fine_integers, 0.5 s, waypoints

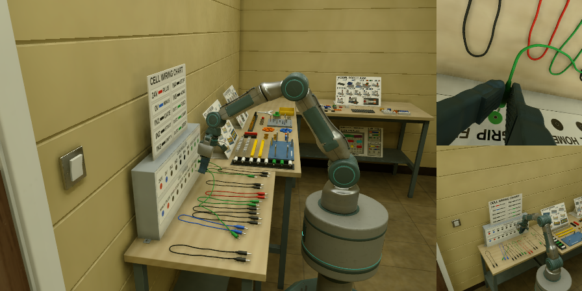R 648 67 90, 21 20 -96, -15 97 17, 8. Base. Camera 125 1365 716, 30 -89 -34, -95 -32 0
64804,6719,9015,-1872,28925,2775,811,0,0,0

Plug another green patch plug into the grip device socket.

66144,6813,9113,-2004,28846,2789,406,-10,-1,0
